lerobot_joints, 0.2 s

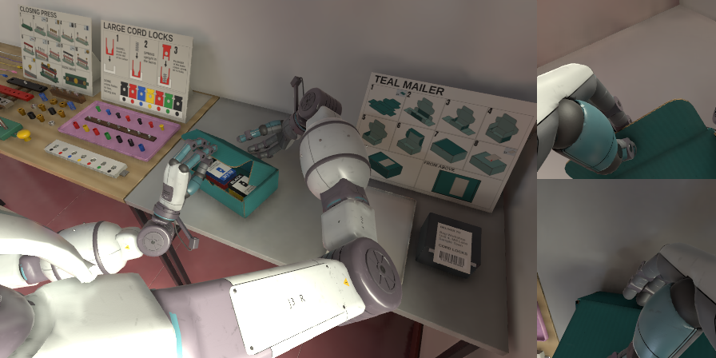R joints 62 30 -46 77 88 -81 73, 717 -42 911, -50 82 -28, 47 -1 -88, 80, tips 21 8 153, 30 108 155, 6 110 154. L joints 19 24 -48 108 -125 -55 128, 575 -10 992, 98 -18 7, 6 -5 -100, 0, tips 21 -53 152, 30 -68 155, 6 -71 154. Torso joints 523. Base. Camera 109 -414 1548, 59 30 -74, 42 -90 -3
{"right_j1.pos": 61.9, "right_j2.pos": 30.2, "right_j3.pos": -46.2, "right_j4.pos": 76.7, "right_j5.pos": 88.4, "right_j6.pos": -81.3, "right_j7.pos": 73.0, "right_grip.pos": 67, "right_thumb_x.pos": 21.3, "right_thumb_y.pos": 7.9, "right_thumb_z.pos": 153.3, "right_index_x.pos": 29.7, "right_index_y.pos": 107.5, "right_index_z.pos": 154.7, "right_middle_x.pos": 5.8, "right_middle_y.pos": 109.7, "right_middle_z.pos": 154.3, "left_j1.pos": 18.7, "left_j2.pos": 23.6, "left_j3.pos": -48.0, "left_j4.pos": 108.0, "left_j5.pos": -124.6, "left_j6.pos": -54.8, "left_j7.pos": 128.1, "left_grip.pos": 0, "left_thumb_x.pos": 21.2, "left_thumb_y.pos": -52.6, "left_thumb_z.pos": 151.5, "left_index_x.pos": 30.0, "left_index_y.pos": -68.4, "left_index_z.pos": 154.9, "left_middle_x.pos": 5.9, "left_middle_y.pos": -70.8, "left_middle_z.pos": 154.0, "t1.pos": 522.5, "forward.pos": 0.0, "left.pos": 0.0, "turn_left.pos": 0.0}

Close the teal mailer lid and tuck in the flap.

{"right_j1.pos": 61.9, "right_j2.pos": 30.1, "right_j3.pos": -46.3, "right_j4.pos": 76.5, "right_j5.pos": 89.0, "right_j6.pos": -82.0, "right_j7.pos": 73.5, "right_grip.pos": 65, "right_thumb_x.pos": 21.4, "right_thumb_y.pos": 7.6, "right_thumb_z.pos": 153.3, "right_index_x.pos": 29.7, "right_index_y.pos": 107.6, "right_index_z.pos": 154.6, "right_middle_x.pos": 3.6, "right_middle_y.pos": 102.0, "right_middle_z.pos": 154.1, "left_j1.pos": 21.1, "left_j2.pos": 23.2, "left_j3.pos": -49.5, "left_j4.pos": 104.1, "left_j5.pos": -128.4, "left_j6.pos": -59.7, "left_j7.pos": 132.1, "left_grip.pos": 0, "left_thumb_x.pos": 25.9, "left_thumb_y.pos": -82.7, "left_thumb_z.pos": 136.5, "left_index_x.pos": 28.6, "left_index_y.pos": -40.7, "left_index_z.pos": 141.4, "left_middle_x.pos": 6.6, "left_middle_y.pos": -57.6, "left_middle_z.pos": 147.2, "t1.pos": 522.3, "forward.pos": -0.2, "left.pos": 0.1, "turn_left.pos": 0.0}
